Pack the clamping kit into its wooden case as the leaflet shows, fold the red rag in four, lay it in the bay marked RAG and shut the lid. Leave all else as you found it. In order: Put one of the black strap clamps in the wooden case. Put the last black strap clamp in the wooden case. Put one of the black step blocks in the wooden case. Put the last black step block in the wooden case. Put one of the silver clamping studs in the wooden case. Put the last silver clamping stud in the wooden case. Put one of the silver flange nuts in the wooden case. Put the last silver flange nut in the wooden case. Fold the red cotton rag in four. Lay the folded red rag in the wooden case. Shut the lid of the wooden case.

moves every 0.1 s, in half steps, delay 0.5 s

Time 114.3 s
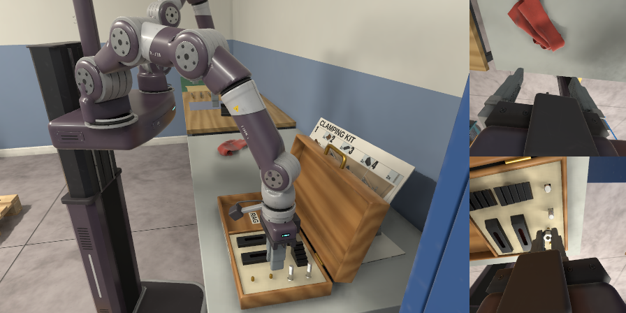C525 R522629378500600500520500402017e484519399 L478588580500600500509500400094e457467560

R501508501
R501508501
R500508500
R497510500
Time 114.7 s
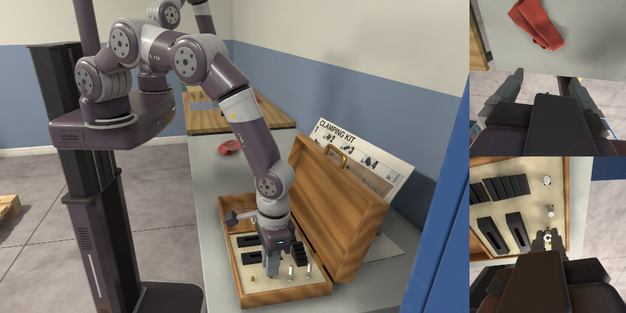C525 R519633378500600500520500402017e483521398 L478588580500600500509500400094e457467560

R497512500
R497510500
R497504500
hold
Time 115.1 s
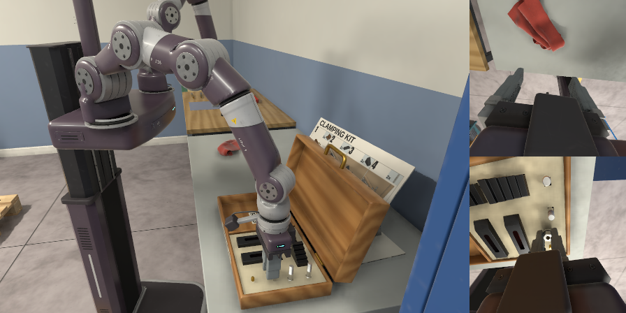C525 R520635378500600500520500402017e484523398 L478588580500600500509500400094e457467560

hold
R497500500500500500514
R497494500
R497476500
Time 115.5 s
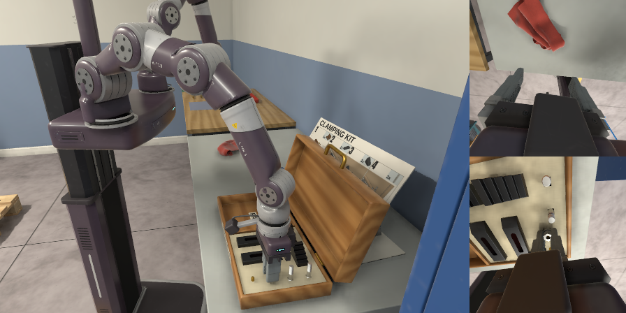C525 R520637378500600500520500402015e484525398 L478588580500600500509500400094e457467560

R499452501
R498436511500502500500
R494436527500504500500
R490452559500508500500
R486474587501512501500
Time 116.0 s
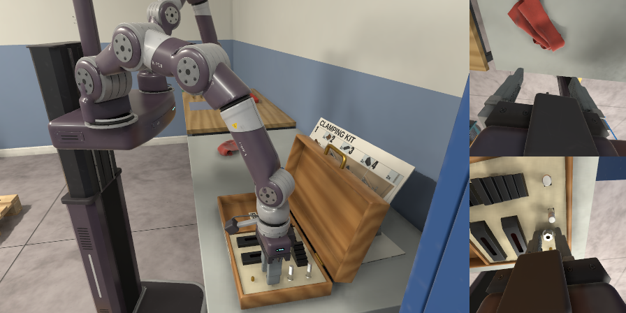C525 R520636378500600500520500402029e484523398 L478588580500600500509500400094e457467560

R484486601501514501500
R484490604501516501500
R483490603501516501500
R483488603500516500500
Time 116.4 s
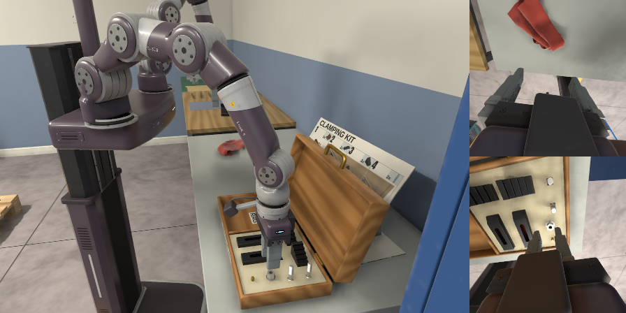C525 R519624382501600500518500402029e482511402 L478588580500600500509500400094e457467560

R483488603500516500500
R481488604501514501500
R483488603503514500500
R483490603503516500500
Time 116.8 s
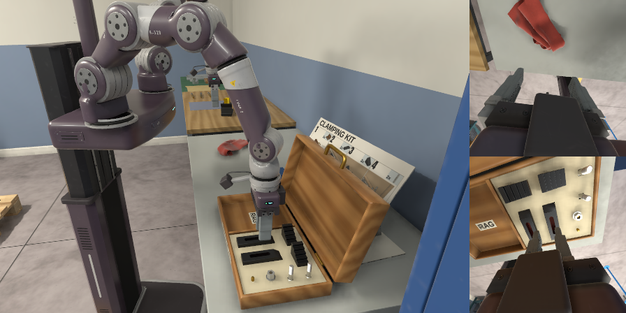C525 R516622403500600500507500400029e483504415 L478588580500600500509500400094e457467560

R483490603501516501500
R484488596501514501500
R488492562
R496496523
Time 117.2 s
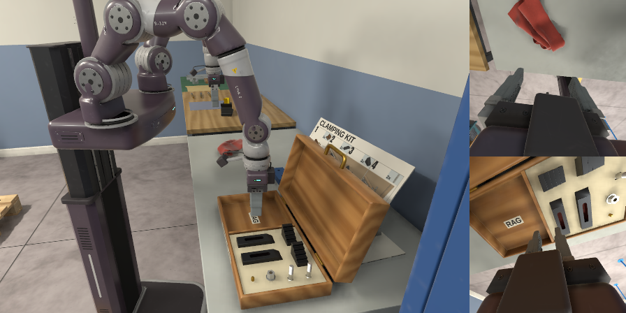C525 R512619424500600499496499400029e483500429 L478588580500600500509500400094e457467560

R499500501
hold
hold
hold
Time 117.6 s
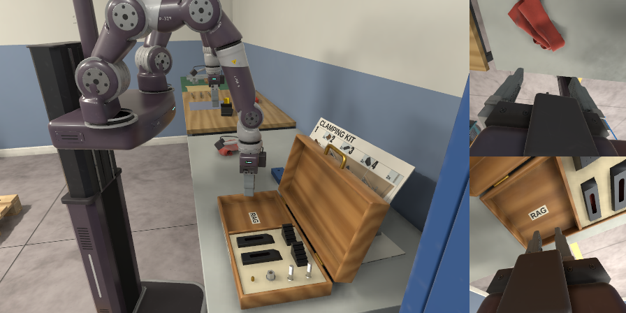C525 R509617444500600499486499401029e481498442 L478588581500600500509500400094e457467560

B501502502
B505509510
B511518521
B518528532
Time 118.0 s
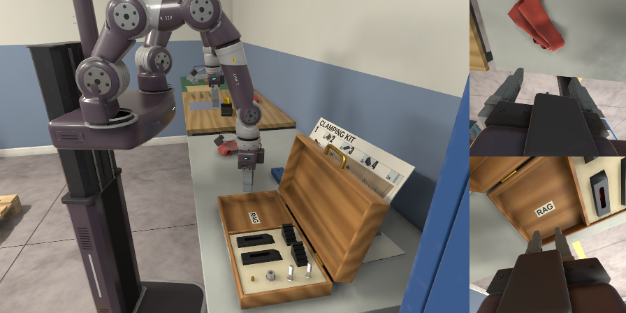C525 R509618445500600500486500401029e481498442 L478588580500600500509500400094e457467560

B523538543
B526546551
B529552558
B532556563
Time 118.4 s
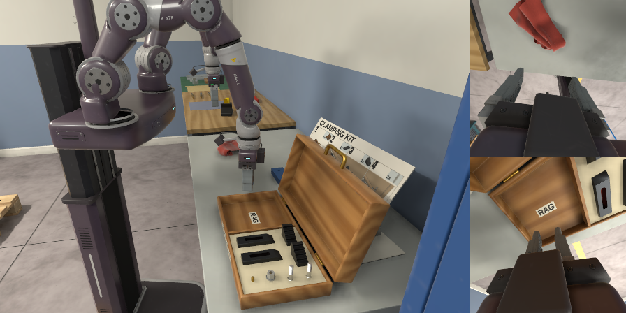C525 R511617449500600501487501401029e485498447 L477587583500600500511500401094e457467565

B533559567
B533560568
B532558566
B531555563
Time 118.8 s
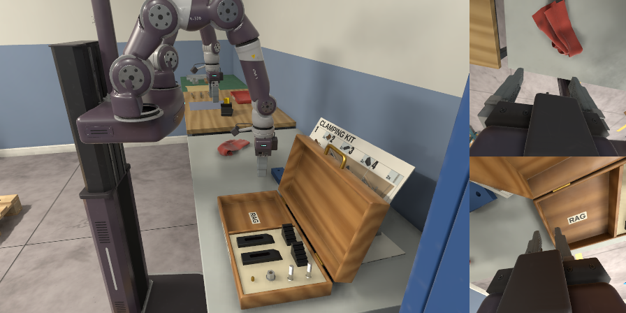C525 R526618479500600500500500400029e501498476 L475588608500600500524500403094e457467588

B529552558
B526545550
B522537542
B517527532
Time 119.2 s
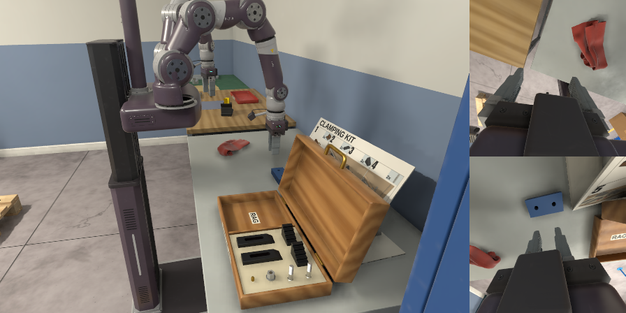C525 R540618525500600500520500402029e516498518 L465588642500600500542500409094e451467619

B511518521
B505509510
hold
hold
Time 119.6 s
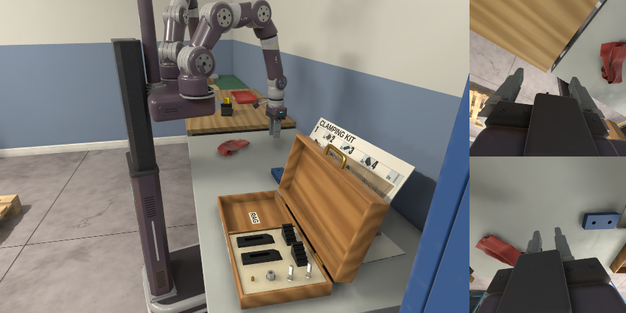C525 R544617570500600500537500407029e521497552 L449588672500600499557499418094e442467642

hold
hold
hold
hold
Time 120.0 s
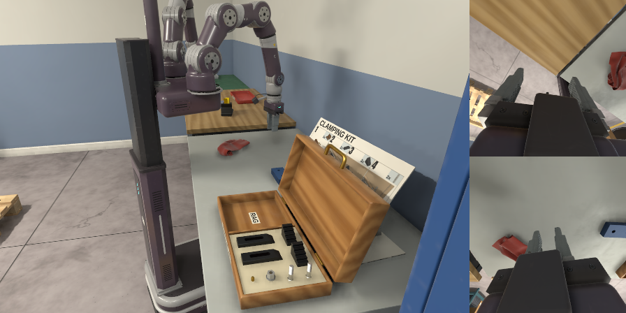C525 R544618579500600500540500408029e522497561 L446588677500600500560500420094e439467648

hold
hold
hold
hold
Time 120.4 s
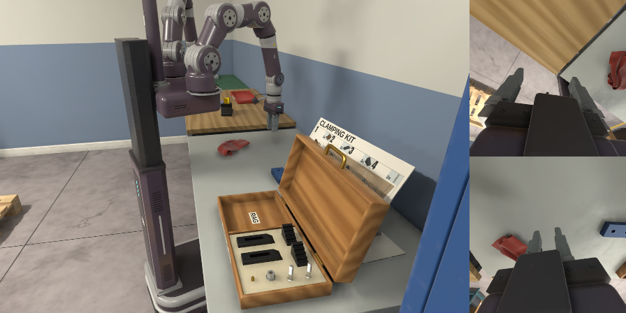C525 R544618579500600500540500408029e522498561 L446588677500600500560500420094e439467649

R532510518500506500500
R563520538500512500500
R579526547500516500500
R579526547501516499500
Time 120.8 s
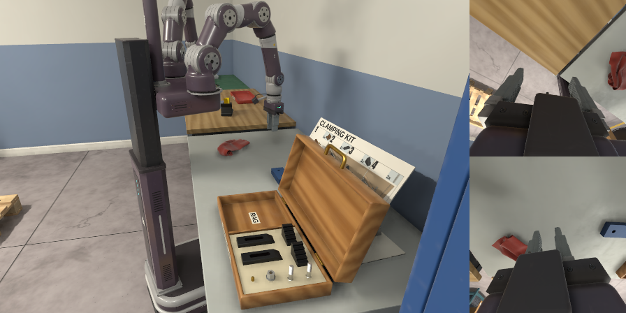C525 R544617579500600500540500408029e522498561 L446588677500600500560500420094e439467648

R580526548501518499500
R577526546501518499500
R573528542500516497500
R561528537500512497500
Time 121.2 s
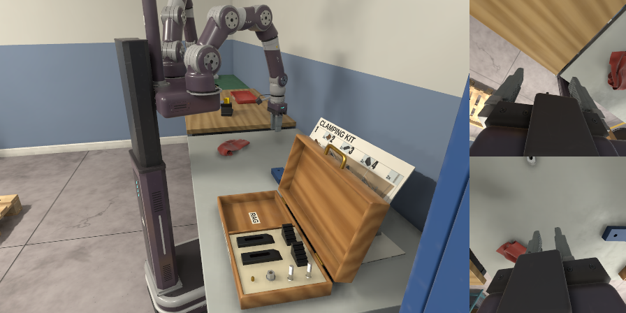C525 R552620584499600500535500406029e527505563 L445588677500600500560500420094e439467648

R537518522501508499500
R515508508
R503500500
hold
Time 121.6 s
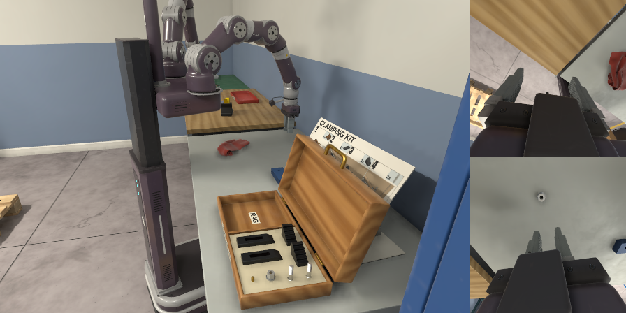C525 R571627596499600499522499402029e533520567 L446588677500600500560500420094e439467648

hold
hold
R511534491500496500509
R521568486500492500500
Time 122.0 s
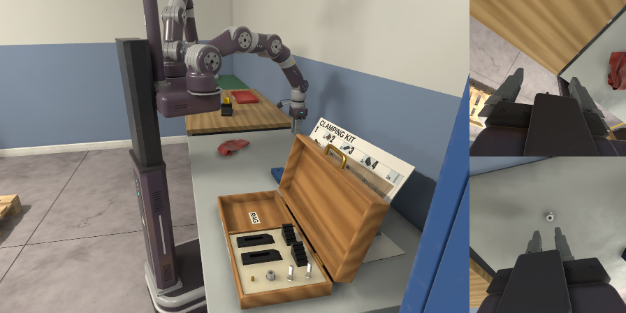C525 R576629599499600499519500402029e535526568 L446588677500600500560500420094e439467648

R516578485
R508564491501496499500
R503540494
R500514497
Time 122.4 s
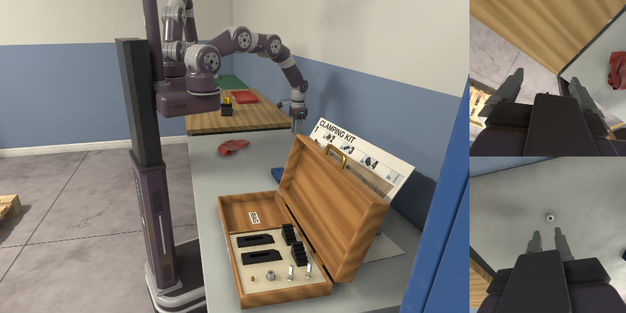C525 R576630599500600500519500402029e536529568 L446588677500600500560500420094e439467648

hold
hold
hold
R500500497500500500462
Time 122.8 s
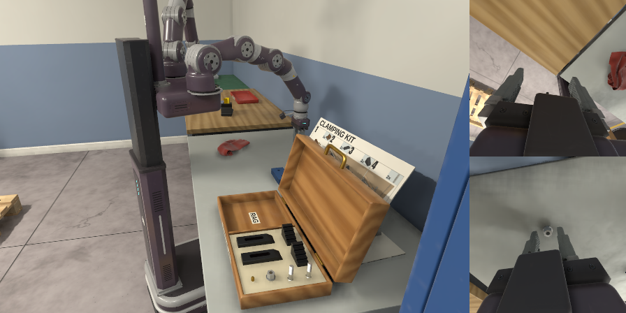C525 R579645597499600499523500403038e537543567 L446588677500600500560500420094e439467648

hold
hold
hold
hold
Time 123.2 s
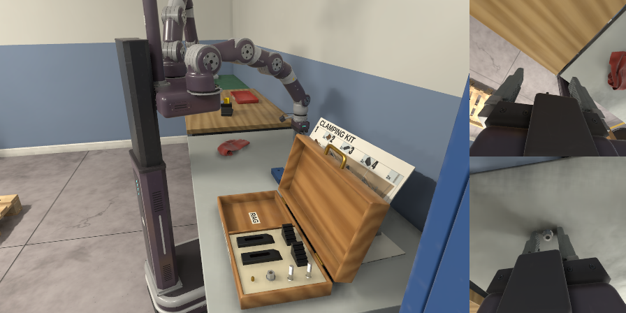C525 R579645597500600500523500403038e537543567 L446588677500600500560500420094e439467648

hold
R499468499
R500434497
R498412496
R494408492
R482422478500498500500
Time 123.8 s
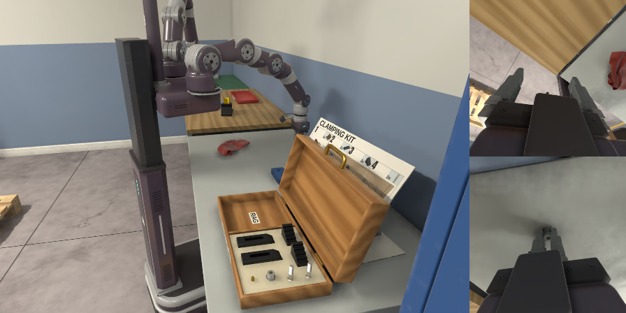C525 R579646597500600500523500403015e537543567 L446588677500600500560500420094e439467648

R468442463499496501500
R453466444500492503500
R441484431500490503500
R434494424499490501500
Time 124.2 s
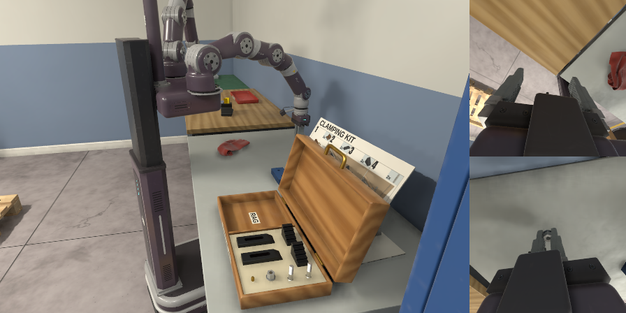C525 R579632597501600500523500403015e536527566 L446588677500600500560500420094e439467648

R431498421499490501500
R431498421499490501500
R431498421499490501500
R431498421499490501500
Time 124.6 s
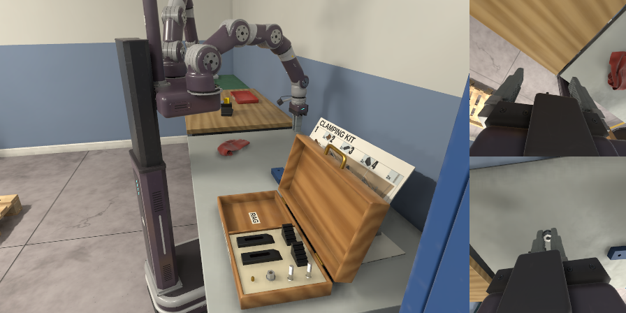C525 R572623588500600501527500404015e534512562 L446588677500600500560500420094e439467648

R437498427500492500500
R459498453500494500500
R483500480
hold
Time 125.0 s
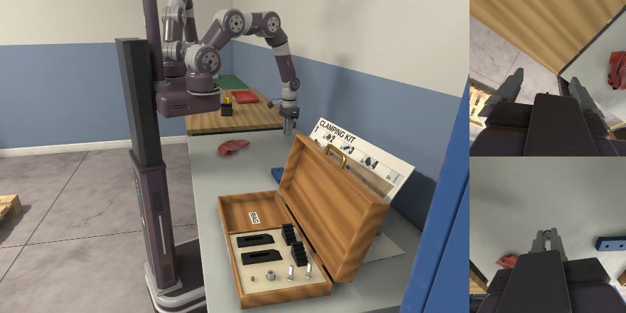C525 R558622572500600500534500406015e530503555 L446588677500600500560500420094e439467649

hold
R499498499
hold
B498498498
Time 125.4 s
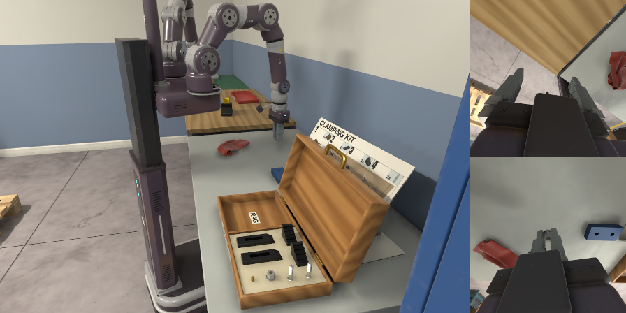C525 R547622561500600501539500408015e528500550 L445588677500600500560500420094e439467649

B494492491
B487484481
B480475470
B472467461
